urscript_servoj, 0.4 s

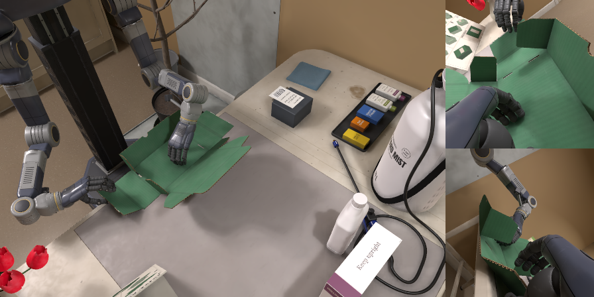R joints 40 20 -3 64 81 -105 -121, 465 -235 789, 47 58 -66, -4 76 64, 41, tips 15 19 124, 21 75 125, 4 76 125, -13 77 122, -27 78 109. L joints -5 30 -2 73 36 -89 -67, 507 49 767, 0 0 -100, -21 98 0, 46, tips 15 -16 124, 21 -77 125, 4 -77 125, -12 -79 122, -28 -80 109. Torso joints 536. Base. Camera 1198 -370 1719, -48 43 -76, 72 69 -6
servoj([0.6901, 0.3535, -0.0487, 1.1221, 1.4126, -1.8337, -2.1078]) # right
rq_move(145) # right
set_thumb([0.015, 0.019, 0.124]) # right
set_index([0.021, 0.075, 0.125]) # right
set_middle([0.004, 0.076, 0.125]) # right
set_ring([-0.013, 0.077, 0.122]) # right
set_little([-0.027, 0.078, 0.109]) # right
servoj([-0.0906, 0.5226, -0.0310, 1.2788, 0.6215, -1.5608, -1.1669]) # left
rq_move(132) # left
set_thumb([0.015, -0.016, 0.124]) # left
set_index([0.021, -0.077, 0.125]) # left
set_middle([0.004, -0.077, 0.125]) # left
set_ring([-0.012, -0.079, 0.122]) # left
set_little([-0.028, -0.080, 0.109]) # left
set_torso([0.536])
set_base([0.000, 0.000, 0.0000])

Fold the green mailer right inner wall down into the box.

servoj([0.6744, 0.3377, -0.0534, 1.1191, 1.4108, -1.8103, -2.1230]) # right
rq_move(141) # right
set_thumb([0.015, 0.018, 0.124]) # right
set_ring([-0.013, 0.076, 0.122]) # right
servoj([-0.0949, 0.5203, -0.0377, 1.2616, 0.6026, -1.5475, -1.1657]) # left
rq_move(122) # left
set_index([0.019, -0.082, 0.125]) # left
set_middle([0.004, -0.080, 0.126]) # left
set_base([0.000, 0.000, -0.0001])
